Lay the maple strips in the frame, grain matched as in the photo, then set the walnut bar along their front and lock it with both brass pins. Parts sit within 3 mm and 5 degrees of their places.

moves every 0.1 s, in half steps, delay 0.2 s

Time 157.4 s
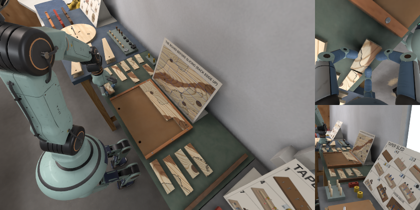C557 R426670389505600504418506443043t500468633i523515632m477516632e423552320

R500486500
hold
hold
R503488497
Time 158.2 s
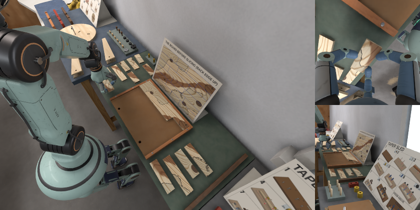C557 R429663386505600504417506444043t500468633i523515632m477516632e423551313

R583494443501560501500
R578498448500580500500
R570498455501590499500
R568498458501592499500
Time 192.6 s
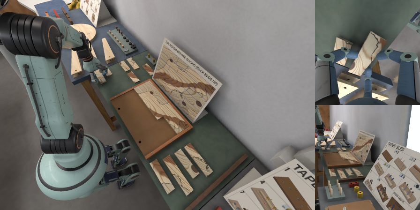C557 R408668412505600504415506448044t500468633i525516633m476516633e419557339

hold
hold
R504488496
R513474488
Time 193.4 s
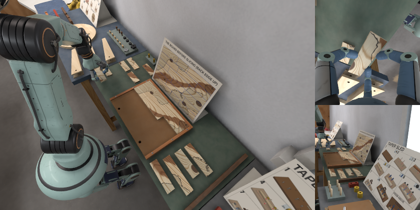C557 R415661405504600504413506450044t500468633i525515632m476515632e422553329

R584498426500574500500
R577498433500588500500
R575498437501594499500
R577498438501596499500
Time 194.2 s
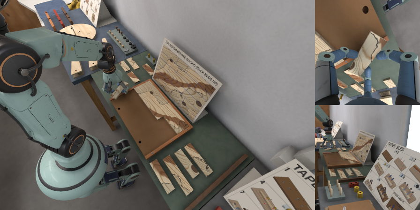C557 R450660376505600501424504565044t500468633i525515632m476515632e421550308

R581502434499596496500
R581502434499594496500
R582502433499594496500
R581500431499596496500
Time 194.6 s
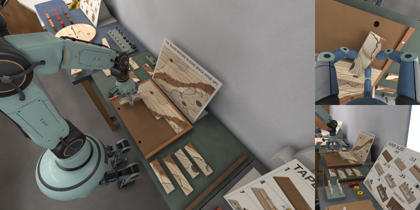C557 R469660360505600497493503600044t500468633i525515632m476515632e418549307

R581500431496596496500
R582502427494596497500
R587504423496588498500
R590502417497578497500
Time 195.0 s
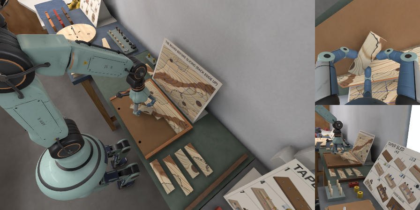C557 R484660347503600493552505585044t500468633i525515632m476515632e421550311

R591504416497558497500
R585508421497534497500
R564516439496514498500
R541520461
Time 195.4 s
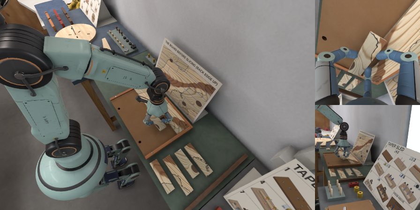C557 R505662327500600491583505555044t500468633i525515632m476515632e432553315

R519518482499500499500
R507514496
R501512501
R499510501
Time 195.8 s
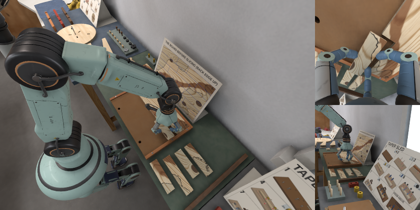C557 R509665324500600491584505554044t500468633i525515632m476515632e437555315

R499510501
R497510503
R497506506
R496502507
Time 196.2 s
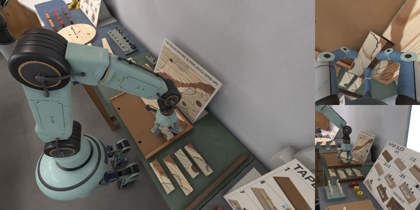C557 R508667325500600490584505555044t500468633i525515632m476515632e438555316

R496502504
R497504503503500503500
R499506501508500506500
R500508500513500507500
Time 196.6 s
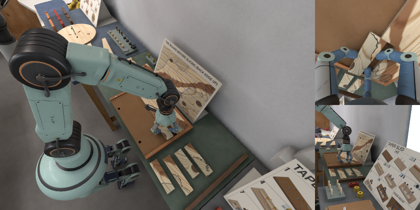C557 R508668325500600491584505555044t500468634i524515632m475515632e438555316

R500506500
hold
hold
hold
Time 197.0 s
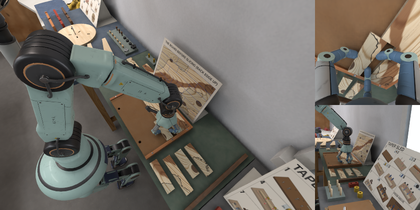C557 R508669325497600497583505555044t500468634i524515632m475515632e440556315

hold
Rt500503499i500497500m501498500
R499496501501500499500t500501500i499500500m501500500
R499492501504500496500t500498503i502501500m498501500
R499490501506500492500t500496505i504502503m496502503
R499490499509500486500t500494506i505502504m495502504
R500490497512500483500t500499501i505502505m495502505
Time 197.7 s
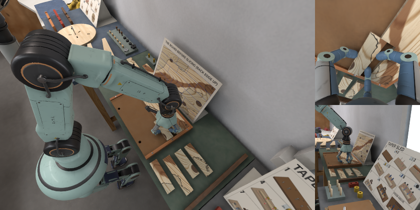C557 R508668325500600499583501555048t500465636i525516632m474516633e437555315

R501492499512500486500i504502504m496502504
R506494503509500489500t500501499
R513496507504500493500t500500499
R518498510i501500501
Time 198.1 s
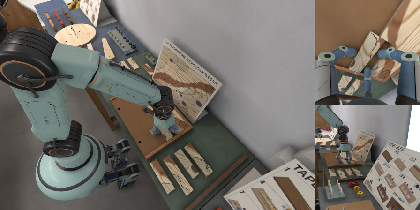C557 R508666325509599506583489555056t500464638i530519637m469518638e432553313

R525500515t500500501
R528502518
R517502512
hold
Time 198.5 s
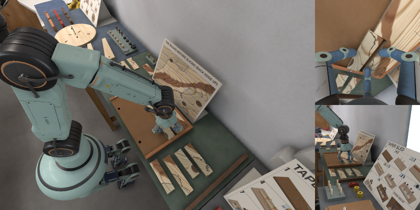C557 R512666328511599507583487555058t500463638i532519638m468519638e435554314

R496496498t500501499
R493490493
R493478484
R494470473500506503500
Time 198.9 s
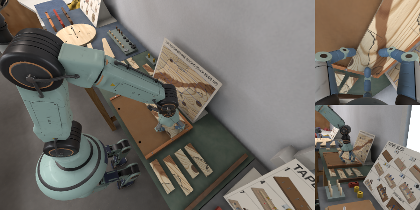C557 R513665329511599508583487555058t500463639i532519639m468519638e435554314

R493474455500530503500
R494484439497556503500
R493492438497578506500
R493498446497590506500
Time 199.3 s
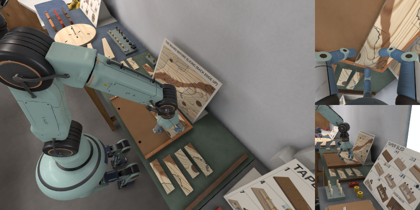C557 R512659319511599505593488535058t500463638i532519639m468519638e430552313

R494500450497596506500
R493502452500596506500
R493502452500596506500
R491500453501596504500
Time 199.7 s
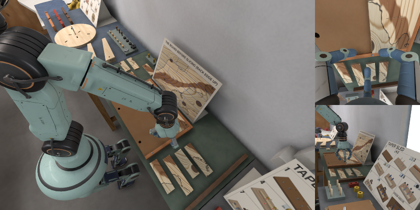C557 R510659309508600499597492476058t500463638i532519639m468519638e431552312

R490500454501598504500
R488500453503596503500
R488500456504596502500
R487500457504596502500
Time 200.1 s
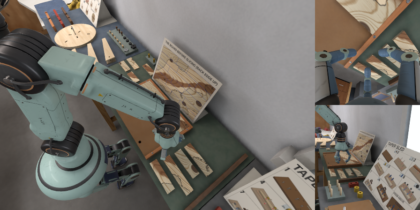C557 R508659299503600497557496418058t500463638i532519639m468519638e432553311

R487500457504596502500
R487500460506596500500
R485502461504596499500
R485502461504596499500
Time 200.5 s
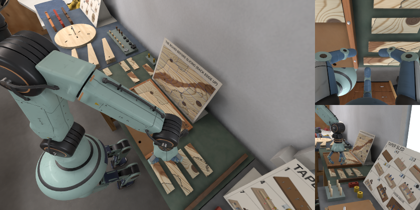C557 R505659288501600501479501402058t500463638i532519639m468519638e433553309

R487504457503592497500
R487510452503580497500
R489524450501554499500
R493536455500526500500
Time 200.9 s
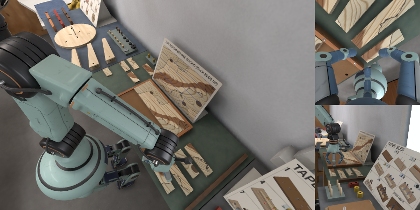C557 R502660279504600503422506437058t500463638i532519639m468519638e432553308

R498536472499508499500
R499530490499502499500
R497518500
hold
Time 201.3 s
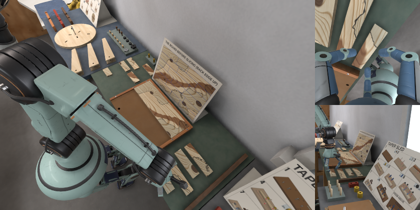C557 R501667272505600503415506447058t500463638i532519639m468519638e437554305

hold
hold
hold
R501504499
R503508497499498501500
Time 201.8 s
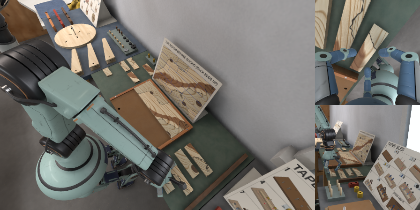C557 R501668272505600503415506447058t500463638i532519639m468519638e437554305

R503514497
R501516499
R499512499
R500508500
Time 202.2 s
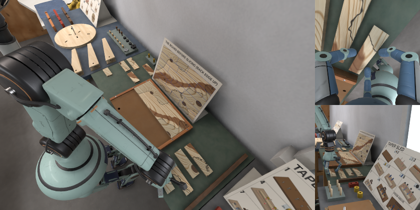C557 R501671272505600502416505446058t500463638i532519639m468519638e439555304

R500504500
hold
Ri501499500
hold
Rt500502498i495496494m505496494
R500506500t500510496i499499500m501499500
R500508500t500504499i496498499m504497499
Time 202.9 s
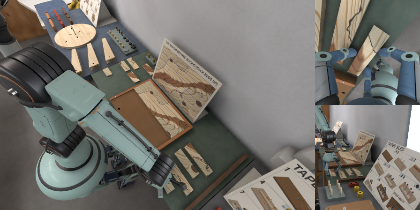C557 R501672272505600502416505446058t500463638i532518638m468519638e439555304

R500508500t500504498i495497499m505497499
R500510500t500502499
hold
Rt500504498i497498499m503498499
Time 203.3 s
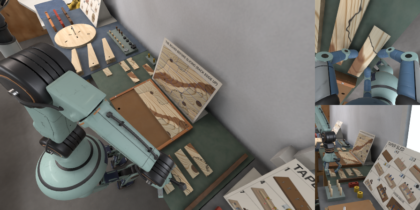C557 R501673272505600502416505446047t500467636i527516635m473516635e440555304

Rt500504497i497498498m503498498
Ri497497498
Rt500507495i496496496m504496496
R499500501
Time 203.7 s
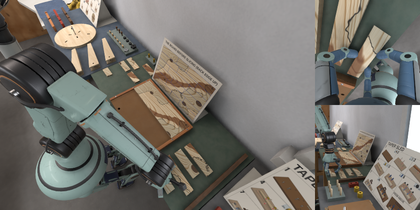C557 R501673272505600502416505446045t500467634i525516633m475516633e440555304

R499494501
R500488500
R500482500
R500476500
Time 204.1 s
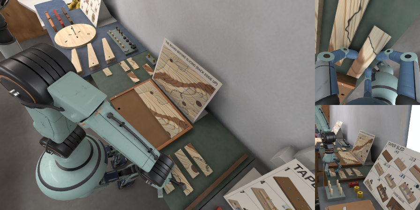C557 R501672272505600502416505446043t500468632i524516632m476516632e440555304

R500474500
R500476500
R500486500
hold
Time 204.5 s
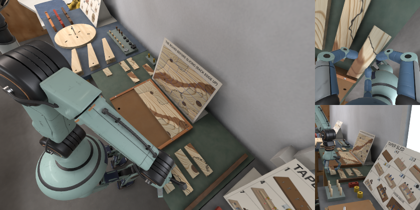C557 R501668272505600502416505446043t500468632i524516632m476516631e437554305

hold
R498488504
R494476517
R483472546500492500500
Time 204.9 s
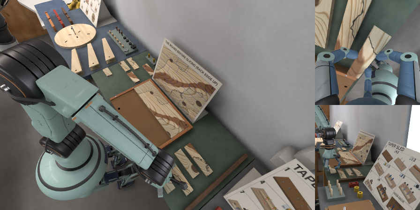C557 R501666272505600502416505446043t500468632i524516631m476516631e436554306

R471478574500480500500
R468488588500452500500
R468496588501424501500
R473500581501408501500
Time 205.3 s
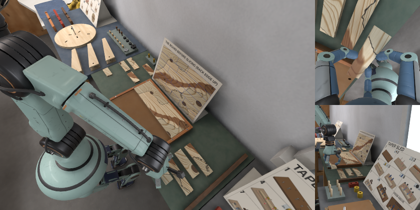C557 R496661286505600502427505432043t500468632i524516631m476516631e425551311

R477500574503402500500
R478500573504400502500
R480502574503400503500
R478502576501398501500
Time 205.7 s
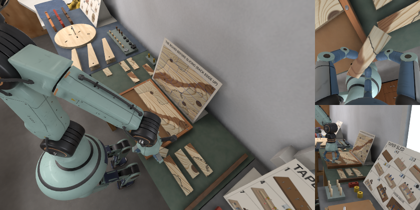C557 R490661303501600505488505401043t500468632i524516631m476516631e418550312

R478500576501398501500
R478500576503400500500
R478502579504400502500
R477500580503400503500
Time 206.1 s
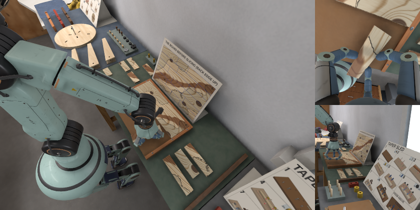C557 R486661317498600503552504414043t500468632i524516631m476516631e415549311

R475500581501400501500
R474500583503400500500
R474500583504400502500
R471500586504400502500
